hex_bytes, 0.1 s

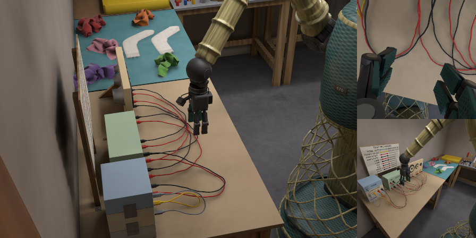R 39 975 1293, -2 100 0, -21 0 98, 70. Base. Camera 1193, -2 59 81, 100 3 0

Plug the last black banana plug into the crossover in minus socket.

7CB8017F48008008005F3800800800
